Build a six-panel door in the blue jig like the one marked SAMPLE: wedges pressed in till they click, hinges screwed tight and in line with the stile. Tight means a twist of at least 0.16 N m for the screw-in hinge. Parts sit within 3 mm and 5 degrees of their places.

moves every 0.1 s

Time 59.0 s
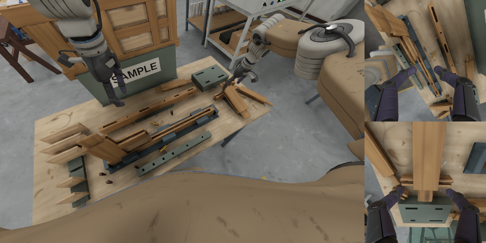C561 R571626382490598515413498450090t500447646i500553647e580539316 L454574316498600500487500599037t500527646i500474646e415488278

R499497491
hold
hold
hold
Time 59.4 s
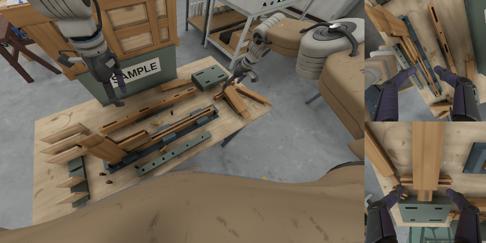C561 R571625382490598515414499450090t500447646i500553647e581538316 L454574316498600500487500599037t500527646i500474646e415488278

R499508492501501500500
R498517493502501500500
R498519494
R498516495501501500500
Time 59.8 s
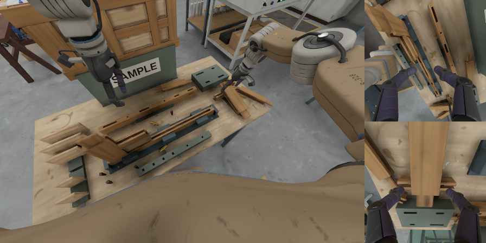C561 R571632382490598516413499451090t500447646i500553647e580542316 L453574316498600500487500599037t500527646i500474646e415488278

R498513495
R498511494
R499505493
hold
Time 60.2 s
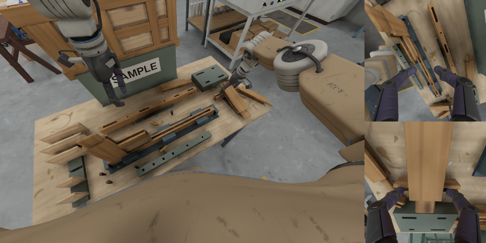C561 R570636383490598516413499451090t500447646i500553647e574548315 L454574316498600500487500599037t500527646i500474646e415488278

hold
Rt500509500i500494500
Rt500515500i500488500
Ri500488500
R499497491500500500500t500507500i500488500
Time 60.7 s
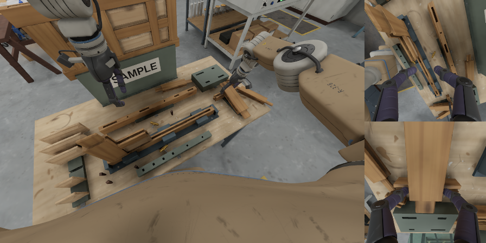C561 R570636383490598516413499451068t500459646i500544647e574548315 L454574316498600500487500599037t500527646i500474646e415488278

Ri500489500
Rt500501500i500495500
Rt500499500i500499500
Rt500505499i500495499
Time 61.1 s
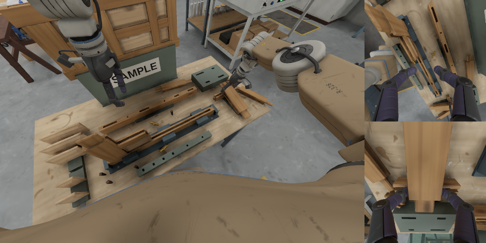C561 R570636383490598516413499451061t500460646i500538647e573549315 L454574316498600500487500599037t500527646i500474646e415488278

Rt500509499i500489498
Rt500511498i500485497
R500496491
R501488490500500499500t500511499i500484498
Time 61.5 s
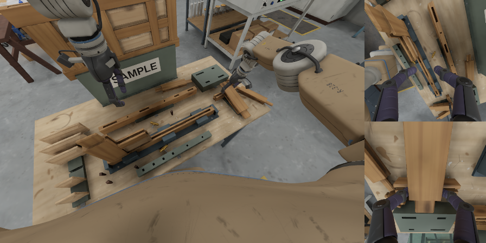C561 R570636383490598516413499451057t500462646i500536646e573548315 L454574316498600500487500599037t500527646i500474646e415488278

R501479489499500499500
R501471487498500499500e500485502
R503466484498500499500e502483503
R504460481497500498500e509476501
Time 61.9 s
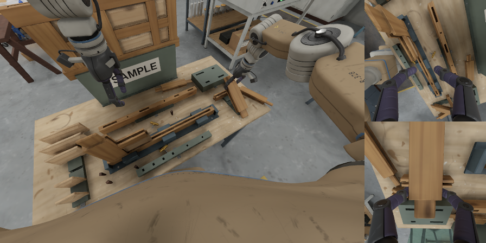C561 R571624381492599514413500451057t500463646i500536647e577541316 L454574316498600500487500599037t500527646i500474646e415488278

R506457477497500498500e519473499
R508457475497500498500e521472496
R510457473496500498500e518467496
R511461469495500498500e513466493
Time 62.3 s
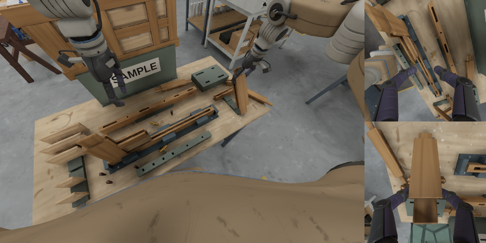C561 R575607374495599511413501450056t500463646i500536647e590527314 L453574316498600499487500599037t500527646i500474646e415488278

R513463467495500498500e511468492
R515468466494500497500e509473491
R516473466495500497500e508478492
R515481468495501498500e507483492
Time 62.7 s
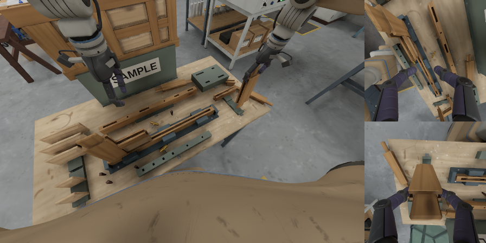C561 R581595362498600505413501450054t500463646i500534647e600514308 L453574316498600499487500599037t500527646i500474646e415488278

R514487471495501498500e503486494
R508493481e496492499
R502496491
hold
